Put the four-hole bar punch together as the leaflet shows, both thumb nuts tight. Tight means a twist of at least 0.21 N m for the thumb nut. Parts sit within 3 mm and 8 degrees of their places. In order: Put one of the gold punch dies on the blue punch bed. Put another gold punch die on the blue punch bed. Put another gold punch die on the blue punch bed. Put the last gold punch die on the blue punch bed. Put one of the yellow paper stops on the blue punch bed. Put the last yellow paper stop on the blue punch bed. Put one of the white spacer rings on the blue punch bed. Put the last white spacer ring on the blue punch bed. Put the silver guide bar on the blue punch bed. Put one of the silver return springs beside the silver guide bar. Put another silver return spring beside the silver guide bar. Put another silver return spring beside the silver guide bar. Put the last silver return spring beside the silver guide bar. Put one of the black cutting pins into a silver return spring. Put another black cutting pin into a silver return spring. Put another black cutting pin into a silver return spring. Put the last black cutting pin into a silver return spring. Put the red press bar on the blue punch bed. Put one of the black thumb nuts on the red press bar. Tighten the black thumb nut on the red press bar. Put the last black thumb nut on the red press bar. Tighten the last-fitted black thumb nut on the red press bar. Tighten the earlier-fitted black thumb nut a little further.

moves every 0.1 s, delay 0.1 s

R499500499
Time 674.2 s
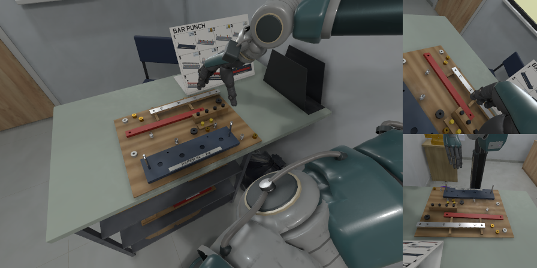C549 R510575352500600500425500567096t515488623i521606624m504606625r487607622l472604602e594511288

R498500499
R496500499 B498499500
R494499500 B496497500
R492499500 B493495500
R490499500 B491494500
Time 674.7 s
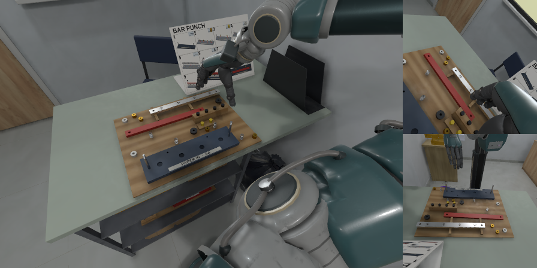C549 R509575353500600500426500567096t515488623i521606624m504606625r487607622l472604602e594511289

R488500500 B490493500
R486500500 B489492500
R485500501 B488491500
R484499501 B487491500
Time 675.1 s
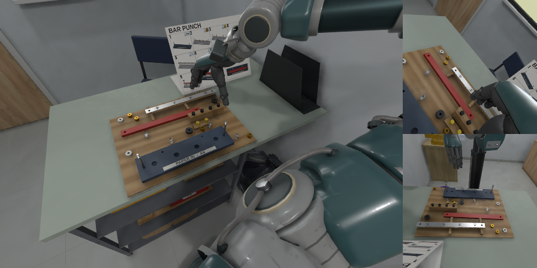C549 R504575353500600500425500567096t515488623i521606624m504606625r487607622l472604602e591510294

R484499501 B487491500
R484500500 B487491500
R485500500 B488491500
R486499500 B489492500
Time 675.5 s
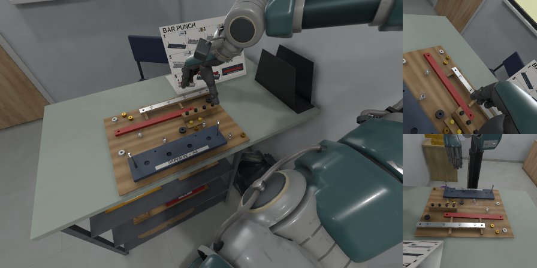C549 R498575354500600500426500567096t515488623i521606624m504606625r487607622l472604602e587508299

R487499500 B490493500
R489500500e493497507 B492494500
R491500500 B494495500
R494500500 B496497500
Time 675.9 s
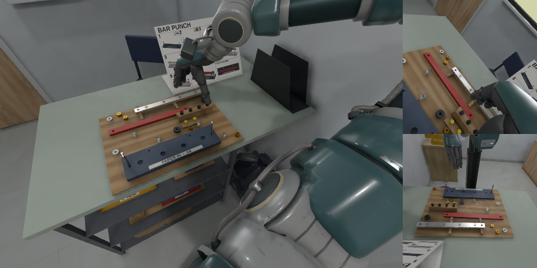C549 R493575354500600500425500567096t515488623i521606624m504606625r487607622l472604602e583507303

R496500499
hold
hold
hold
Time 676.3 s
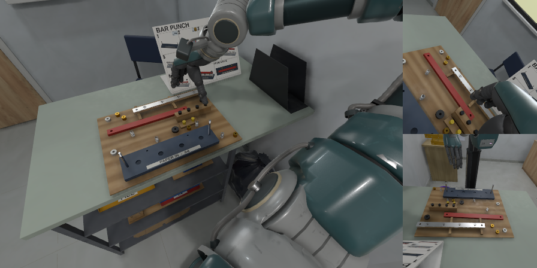C549 R491575355500600500426500567096t515488623i521606624m504606625r487607622l472604602e582506304

hold
hold
R502500500
R507501503
R514503506501501499500
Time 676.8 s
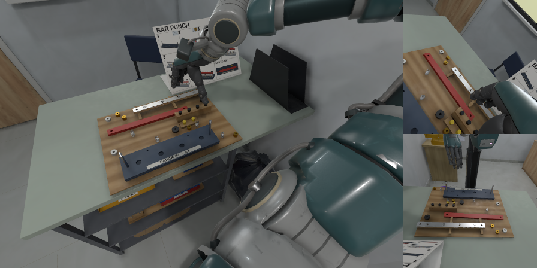C549 R492575355500600500426500567096t515488623i521606624m504606625r487607622l472604602e582507304

R521505509
R528508511502501499500
R533511512
R537514512501501499500e518516487
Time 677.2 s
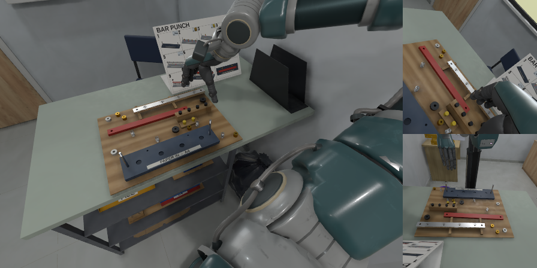C549 R500578359501600501426500568096t515488623i521606624m504606625r487607622l472604602e587509301

R539518511e520520487
R539522509e519521487
R537524507500501500500e518522488
R534526504e516522488
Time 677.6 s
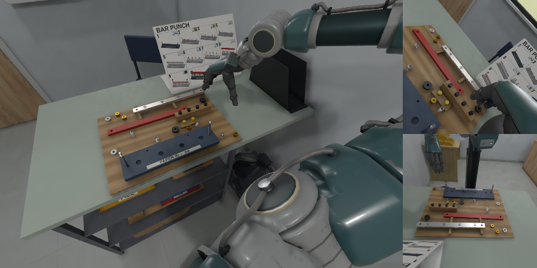C549 R516585364501600502427500568096t515488623i521606624m504606625r487607622l472604602e594517295

R530527500499499500500e514522490
R525526499e512521492
R520523498499499500500e510519494
R514519497499499500500e507515495
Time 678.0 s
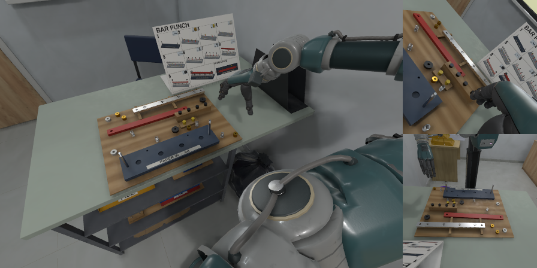C549 R529596365500600501427500568096t515488623i521606624m504606625r487607622l472604602e600526290

R509513497e505510496
R504507498500499500500
R501503499
hold
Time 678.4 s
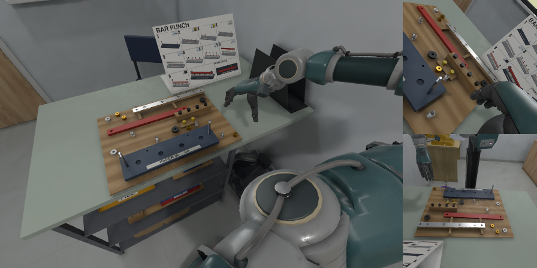C549 R534602364500600500426500567096t515488623i521606624m504606625r487607622l472604602e602530288

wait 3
R499499499
hold
R498499499
hold
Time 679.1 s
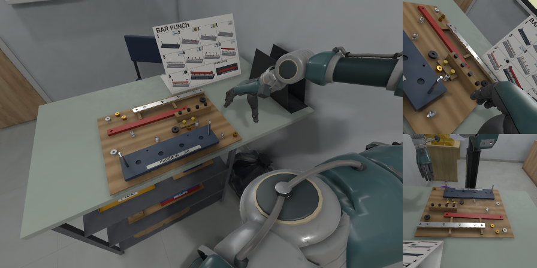C549 R534603364500600500425500567096t515488623i521606624m504606625r487607622l472604602e602530288

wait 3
Ri501500500r500489501l500498501
Ri502500500m501500500r500458494l502476507
Ri502500500m502500500r502437467l506446496
Rr503449447l507439468
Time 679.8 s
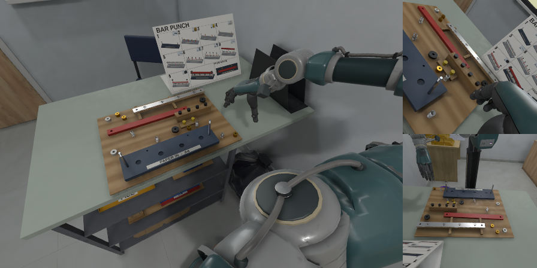C549 R534603364500600500425500567096t515488623i522605624m504606625r487590622l472598605e602530288

Rr502476456l505461455
Rl501489465
Rr500500496l500501484
Ri501498501r500501496
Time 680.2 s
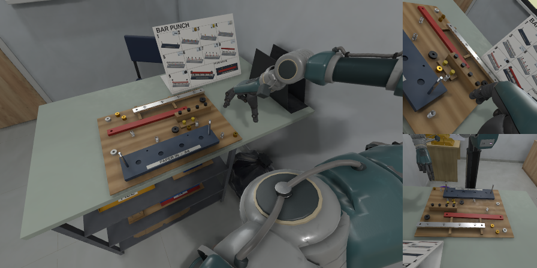C549 R534603364500600500425500567096t515488623i523606624m506606625r490539571l478538566e602530289

Rt500506501i501491501m500494500r500501496l501500497
Rt500511501i500486501m500488500
R500505498t500511501i500488500m500488500
R500514498500499500500t500512500i500490500m500488500l500500499
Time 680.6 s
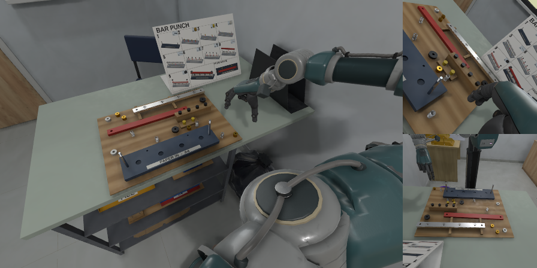C549 R534603364500600500425500567089t515494624i524596626m506600625r490540567l479539560e602530288

R500527498500497499500t500513500i500489500m500488500
R500538498500496499500t500513500i500488500m500488500
R500541498500496500500t500513500i500489500m501488500
R500537499501496500500t500511500i500488500m501488500
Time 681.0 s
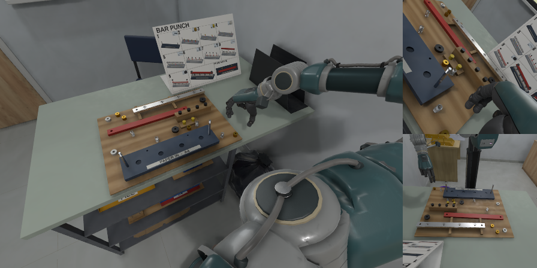C549 R534613364500600500423501564059t515509624i524582626m506585625r490540566l479539560e602532292

R500529499501497500500t500510500i500495500m500489500
R499520499500498500500t500507500i500495500m500495500
R499511499500499500500t500502500m500496500
Rt500499500i500498500m500499500
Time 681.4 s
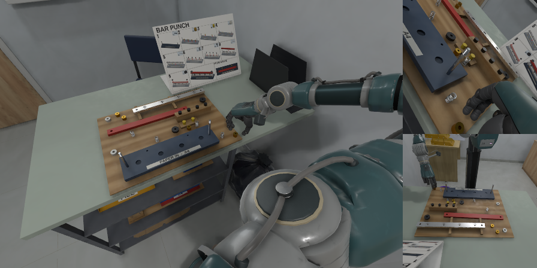C549 R534626363500600500420500561035t515521624i524572626m506572625r490540566l479539560e601536297

Rt500507499i500495499m500495499r500500499l500500499
Rt500502500i500499500m500499500r501500500l501500500
Ri500501500m500501500r501500500
R498501499i500502500m500502500r500500501l500500501
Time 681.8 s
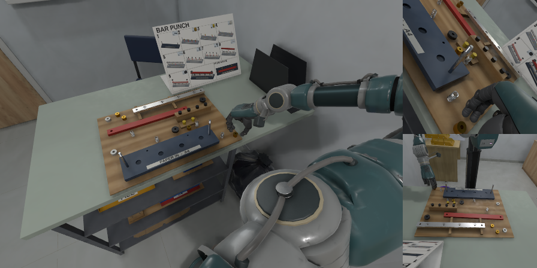C549 R534627364500600500420500560027t515525624i524568625m506568625r490540566l479539559e601536297

R496504500m500501500
R496506500r499500500
R498507500t500501500
R499507499t500506500i500494500m500494500
